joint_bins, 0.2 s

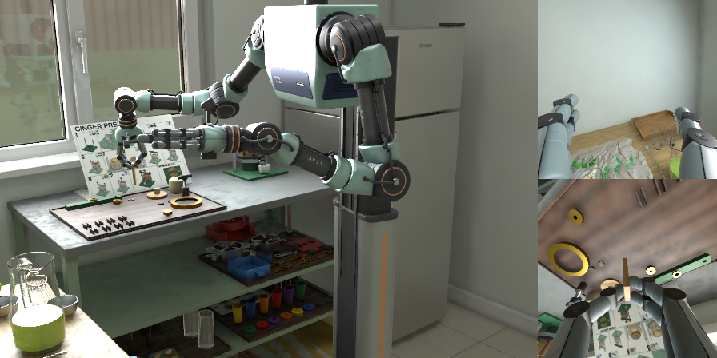R joints 12 46 82 27 -99 7, 437 -588 174, -10 -30 -95, 96 -26 -1, 2, tips 0 -11 145, 12 8 146, -12 9 146. L joints -14 8 132 -3 -23 91, 549 254 417, 100 -2 8, -1 -98 -17, 126, tips 0 75 145, 12 -74 147, -12 -74 147. Torso joints 897. Base. Camera 804 1438 650, -38 -89 -26, -92 40 -1

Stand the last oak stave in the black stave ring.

128 128 130 128 127 129 0 128 128 128 128 128 128 128 128 128 128 131 128 125 128 134 255 128 128 128 128 128 128 128 128 128 128 129 117 111
